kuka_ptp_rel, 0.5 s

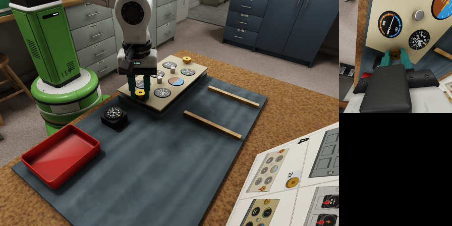R joints 84 78 -108 110 72 -78 -91, 732 -279 63, 0 0 -100, 85 52 0, 28. Torso joints 476. Camera 1037 -670 421, -35 66 -66, 87 50 4

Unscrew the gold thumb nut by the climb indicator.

PTP_REL {A1 -0.45, A2 2.33, A3 -1.92, A4 0.34, A5 1.30, A6 2.64, A7 -19.27}
GRIP(18.4)
